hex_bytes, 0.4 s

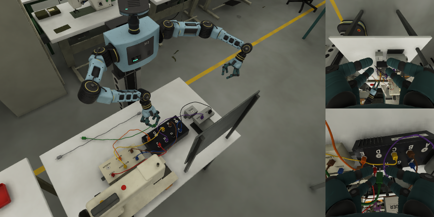R 2 1131 640, 28 90 -32, 84 -8 53, 20, tips 19 -19 109, 19 18 108, -19 13 129, -19 -14 130. L 519 1052 1007, -39 87 -31, 61 -1 -79, 24, tips 19 20 109, 19 -20 109, -19 -21 131, -19 21 131. Base. Camera 1306, 5 83 56, 100 -6 0

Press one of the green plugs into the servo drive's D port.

8B77E2A7D82A753722D09800800800800800800800800800800800800800800800800800800CA4800800800800800800800800800800800800800800800
